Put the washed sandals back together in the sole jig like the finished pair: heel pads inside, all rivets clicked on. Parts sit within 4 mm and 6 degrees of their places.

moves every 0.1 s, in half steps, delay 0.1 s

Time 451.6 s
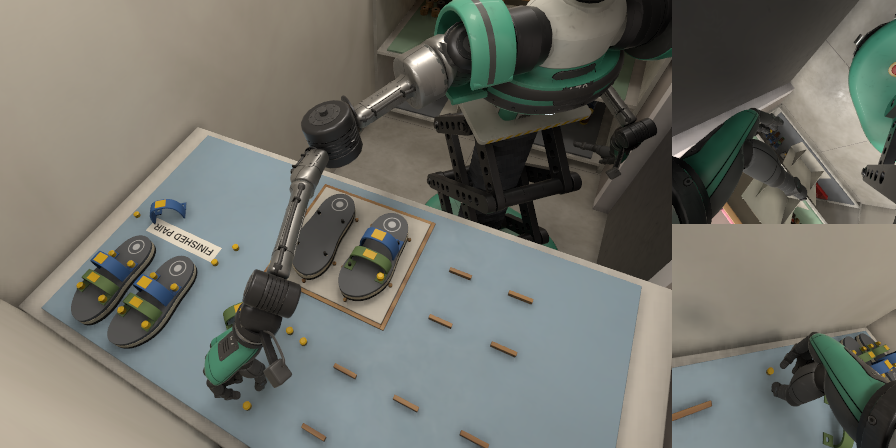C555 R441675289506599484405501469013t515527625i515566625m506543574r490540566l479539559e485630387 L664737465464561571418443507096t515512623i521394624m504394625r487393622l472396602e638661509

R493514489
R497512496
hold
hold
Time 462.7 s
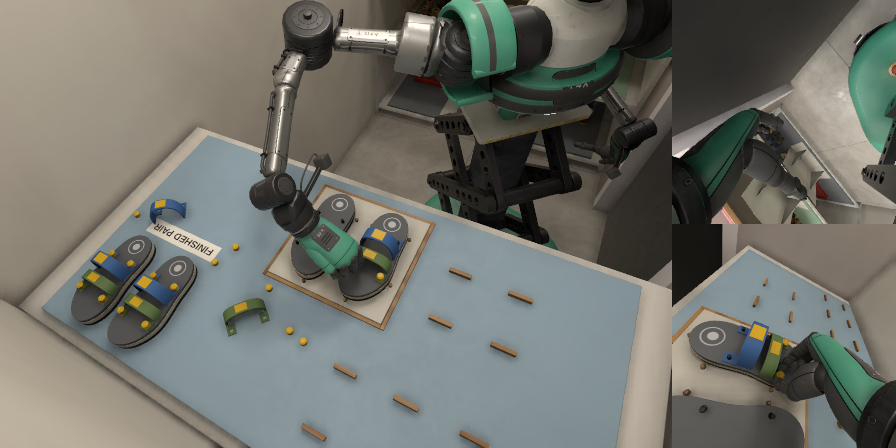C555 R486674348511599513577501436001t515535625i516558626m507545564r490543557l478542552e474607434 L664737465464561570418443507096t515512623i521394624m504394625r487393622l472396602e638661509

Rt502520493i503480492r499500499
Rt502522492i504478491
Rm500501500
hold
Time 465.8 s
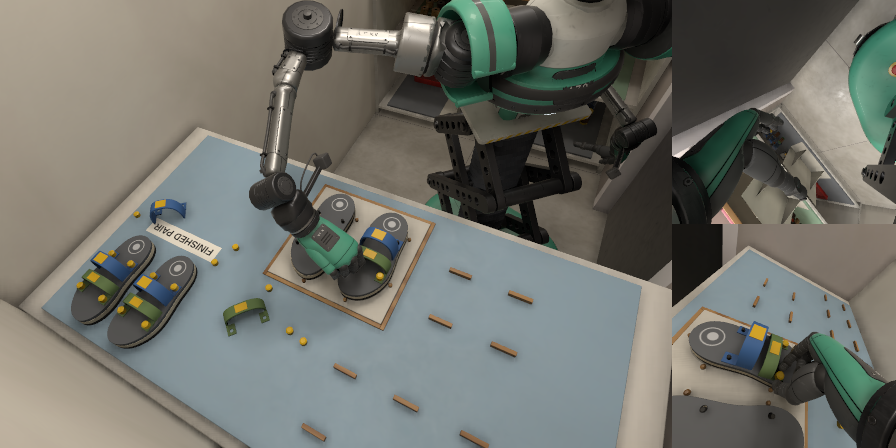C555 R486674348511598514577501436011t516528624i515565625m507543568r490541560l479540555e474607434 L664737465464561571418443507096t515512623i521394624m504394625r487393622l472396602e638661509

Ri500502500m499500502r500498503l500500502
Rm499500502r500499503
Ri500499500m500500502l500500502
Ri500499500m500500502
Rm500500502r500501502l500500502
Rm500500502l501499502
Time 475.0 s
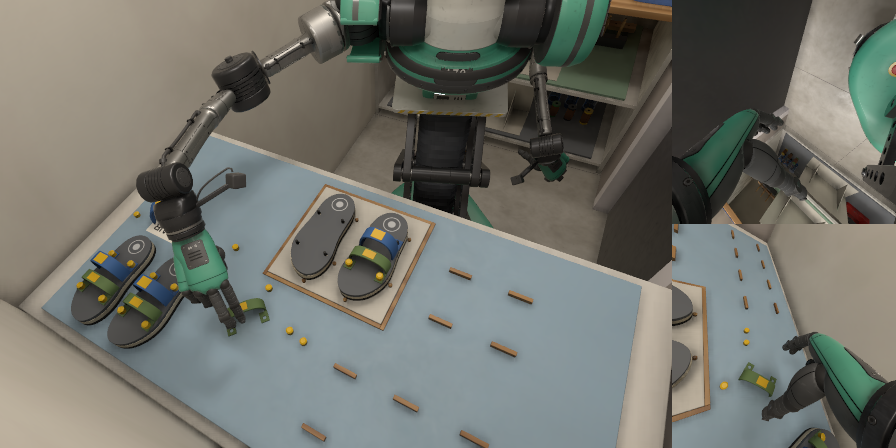C555 R433662329499600500536500407091t515495624i524599625m506602625r490540566l479539559e436627431 L622737457496561579428443540096t515512623i521394624m504394625r487393622l472396602e616661507

R502524502t500504500i500495500m500488500
R504524502t500507500i500492500m500488500
R504526502t500510500m500488500
R502526502t500511500i500490500m500488500
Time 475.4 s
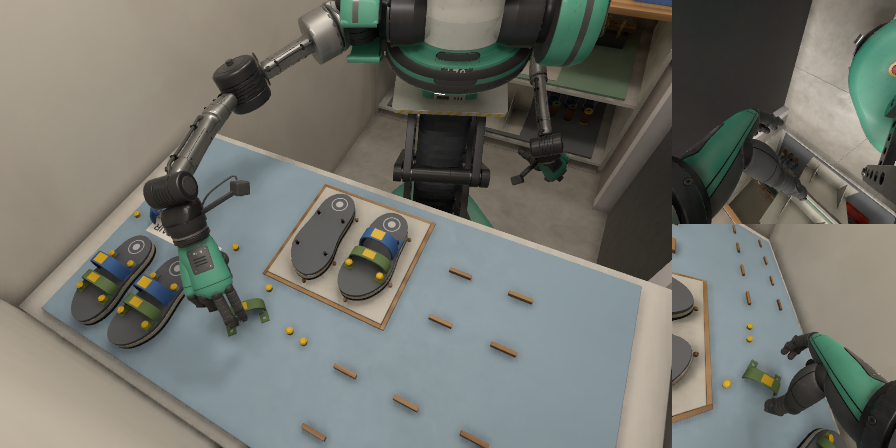C555 R434667329500600500536500407071t515503625i523589625m506588626r490540566l479539559e436629432 L622737457496561579428443540096t515512623i521394624m504394625r487393622l472396602e616661507

R500524502t500510500i500488500m500489500
R500522502t500509500i500488500
R502516502t500509500i500495500m500494500
R502510500t500502500i500495500
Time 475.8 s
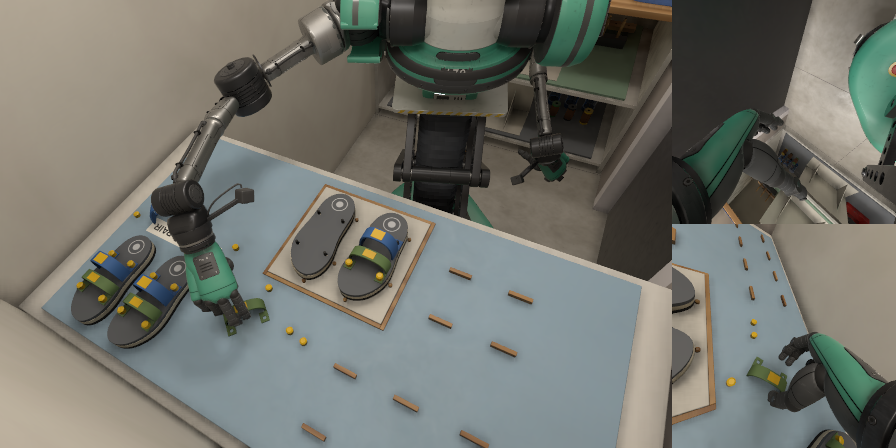C555 R434672329500600500536500407045t515516625i523576625m506576626r490540566l479539559e436631433 L622737457496561579428443540096t515512623i521394624m504394625r487393622l472396602e616661507

Rt500503500
Rt500502499m500498499r500500499
Rt500506499i500497500m500497499r500500497l500500498
Rt500501500i500499500m500499500r501500500l500499500
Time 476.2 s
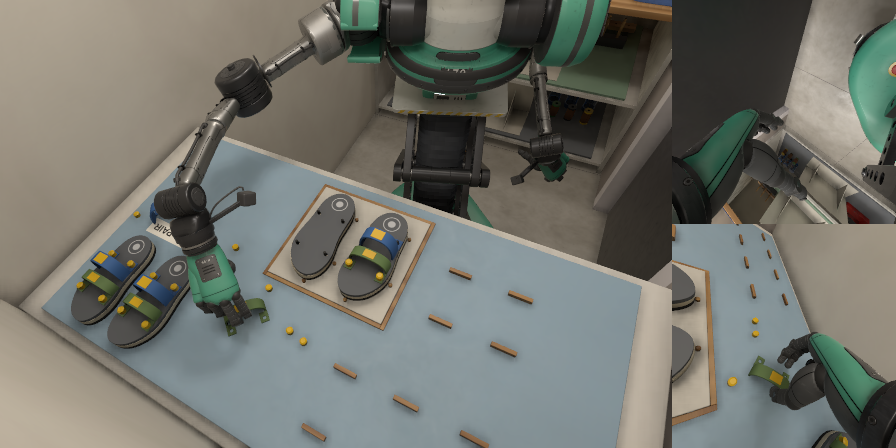C555 R434673329500600500536500407034t515522624i523571625m506571625r490540565l479539558e436631433 L622737457496561579428443540096t515512623i521394624m504394625r487393622l472396602e616661507

R500502500t500501500i500499500r500500501l500500501
R498506500t500499500
R498510500t500502500i500498500m500499500
R498514500498502500500t500505499i500497499m500497499r500500498l500500498
R498516500t500501500i500499500m500499500r501500500l500500499
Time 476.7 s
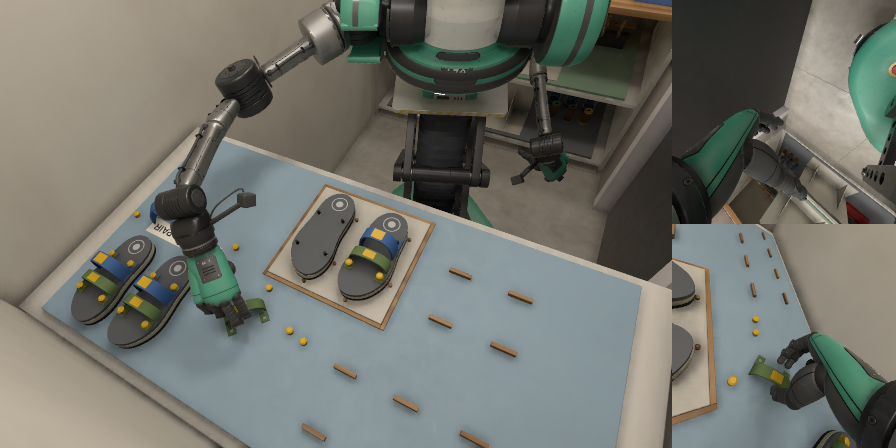C555 R434675329500600500536500407033t515523624i523570625m506571625r490540566l479539560e436632433 L622737457496561579428443540096t515512623i521394624m504394625r487393622l472396602e616661507

R496514500t500504500i500498500m500497500r500500498l500500499
R496512498t500498500i500501500m500501500r500500501l500500501
R498510498t500503500i500498500m500498500r499500500l501500500
Rt500499500i500501500m500501500r500500501l500500501
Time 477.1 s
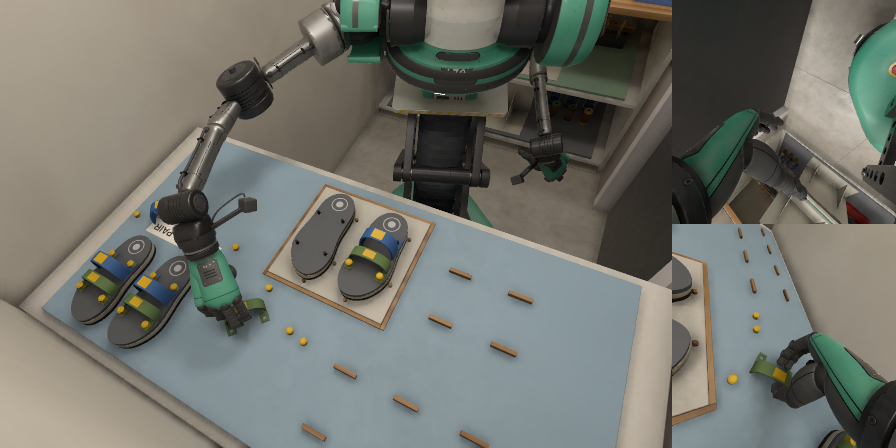C555 R433678329500600499535500406029t515525624i523569625m506569625r490540565l479539559e436633433 L622737457496561579428443540096t515512623i521394624m504394625r487393622l472396602e616661507

hold
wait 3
Rt500504500i500496500m500496500
hold
Ri500496500m500495500
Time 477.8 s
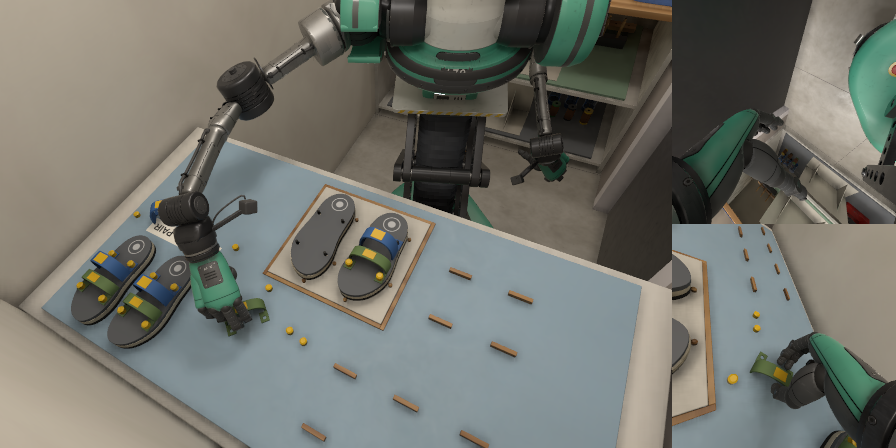C555 R433678329500600499535500406026t515526624i523567625m506568625r490540566l478539560e436633433 L622737457496561579428443540096t515512623i521394624m504394625r487393622l472396602e616661507

Rt500503500i500496500m500495500
Rt500503500i500496500m500495500
Rt500499500i500495500m500498500
Rt500501500i500499500
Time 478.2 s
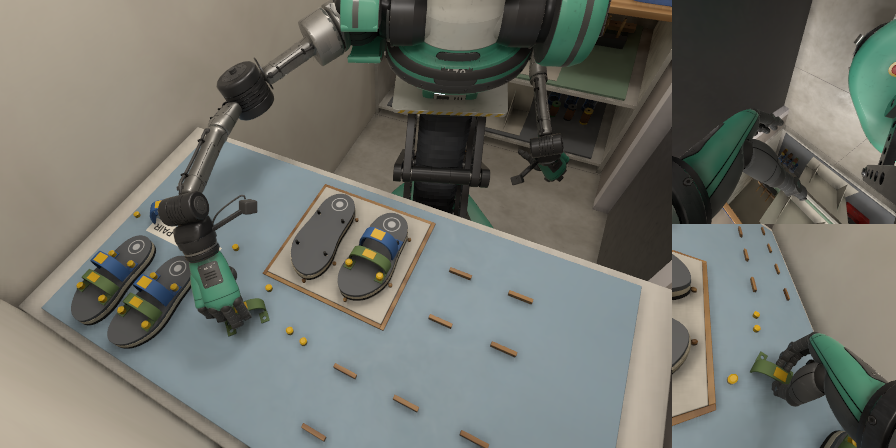C555 R433678329500600499535500406020t515528624i524563625m506563626r490540566l478539560e436633433 L622737457496561579428443540096t515512623i521394624m504394625r487393622l472396602e616661507

Rt500507498i500498499m500497498r500500499l501500499
Rt501514497i499497499m500495498r500500497l501500497
Rt501515496i499495498m500494498
Rt501514496i499493498m500493498r500500497l501500497
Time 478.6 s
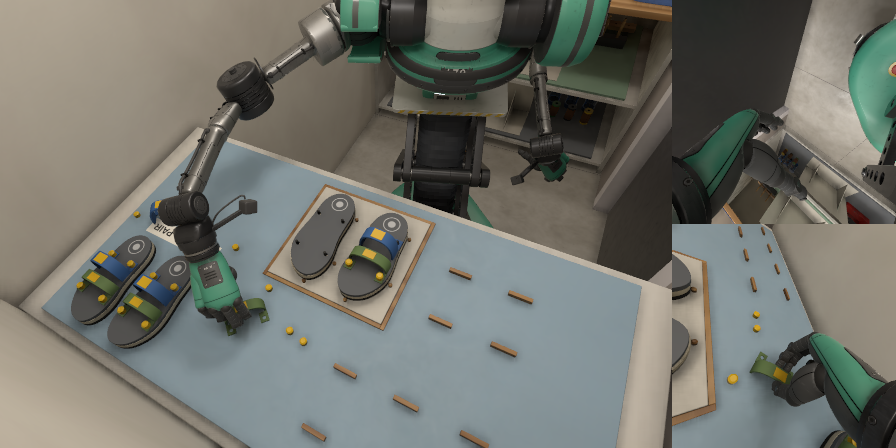C555 R433678329500600499535500406018t515530624i523563625m506563625r490540564l479539558e436633433 L622737457496561579428443540096t515512623i521394624m504394625r487393622l472396602e616661507

R500498500r500500497l500500498
R500496500l500500498
R502488500r500500497l500500498
R502480502
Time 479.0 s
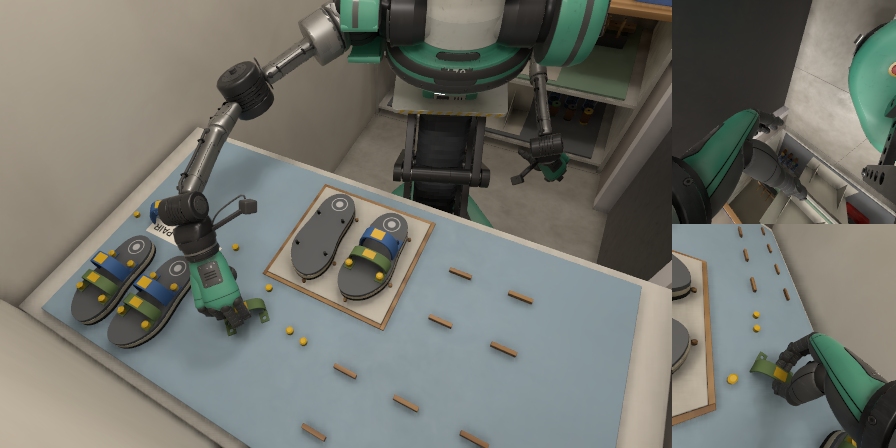C555 R433678329500600499535500406017t516530624i524563625m507562625r490540561l479539555e436633433 L622737457496561579428443540096t515512623i521394624m504394625r487393622l472396602e616661507

R503470504r500501497l500501498
R505462507
R510460513500502500500
R518462520500506500500m499492497r500501498l500501499
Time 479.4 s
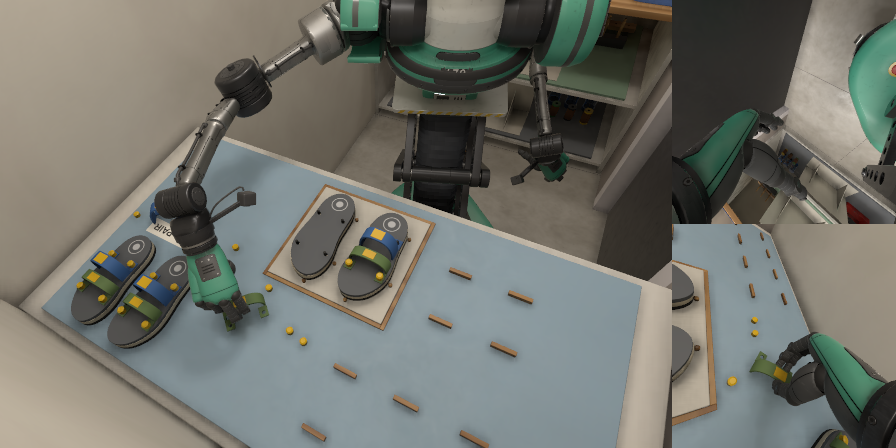C555 R434671330499600499535499406017t516530624i524563625m507562625r490541558l479540553e435631435 L622737457496561579428443540096t515512623i521394624m504394625r487393622l472396602e616661507

R527468527502516498500
R536478535502526498500e476482546
R543486541500532500500r499502499l500501499
R547490544500532500500
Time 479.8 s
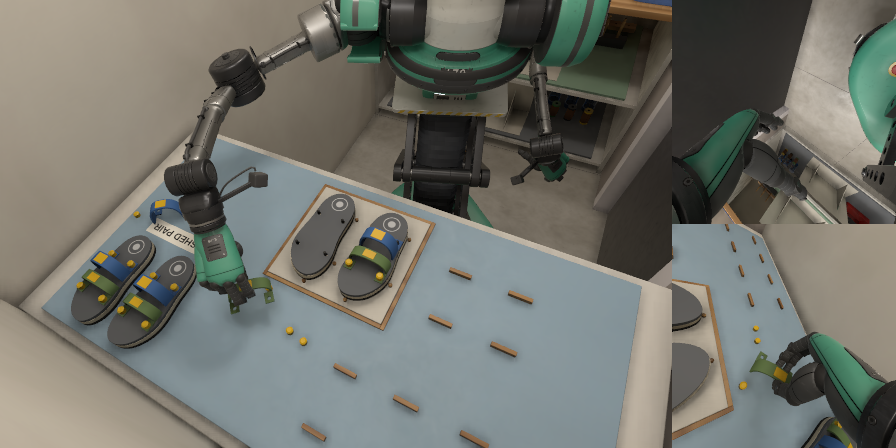C555 R440665336500600500521500402017t515530624i524562625m506562625r490542556l478541552e430628444 L622737457496561579428443540096t515512623i521394624m504394625r487393622l472396602e616661507

R549492544500532498500
R551496542500534498500
R553498543502534500500
R553496543502534500500
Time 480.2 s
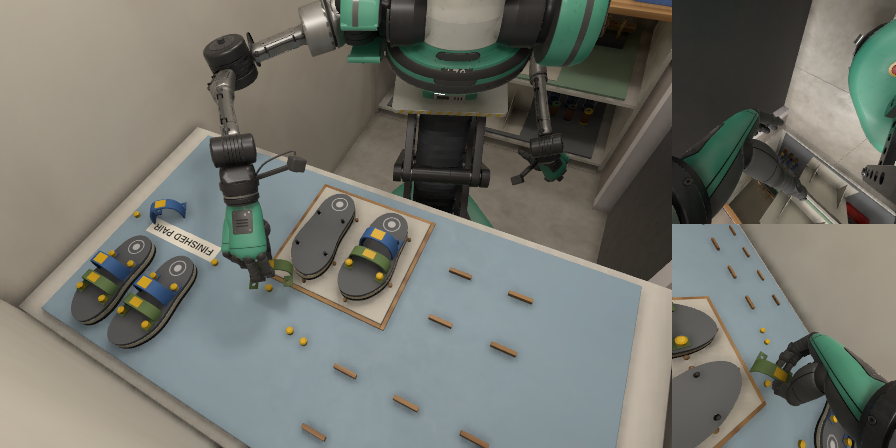C555 R451664346499600499496499400017t515530624i524562625m506562625r490543556l478542551e427626452 L622737457496561579428443540096t515512623i521394624m504394625r487393622l472396602e616661507

R551494542500534498500
R549492544500534498500
R543494545502532500500
R539496545502532500500
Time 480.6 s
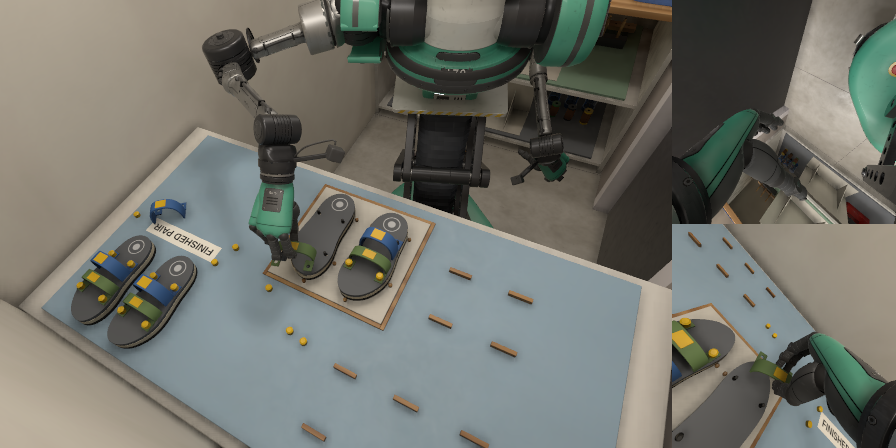C555 R462663355500600499472499404017t515530624i524562625m506562625r490543556l478542551e427626453 L622737457496561579428443540096t515512623i521394624m504394625r487393622l472396602e616661507

R534502538502528500500
R527508529502520500500
R518512520502514500500
R512512516502510500500
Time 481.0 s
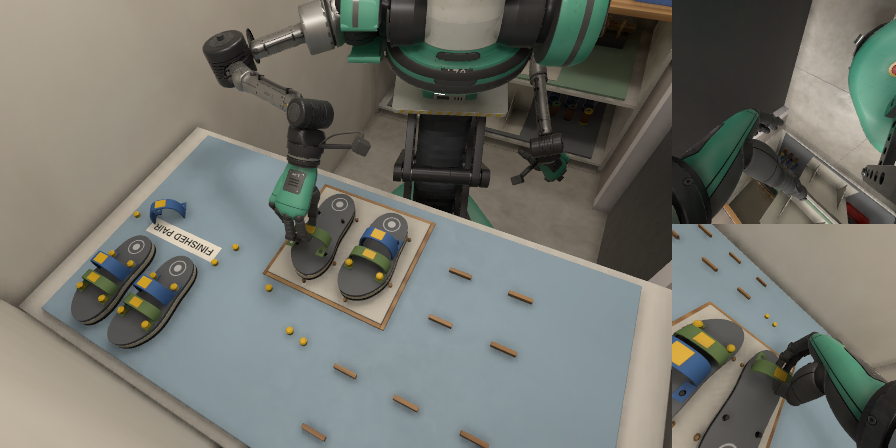C555 R468664363499600500455499411017t515530624i524562625m506562625r490543556l478542551e427627452 L622737457496561579428443540096t515512623i521394624m504394625r487393622l472396602e616661507

R507508511502506500500
hold
hold
R500502500
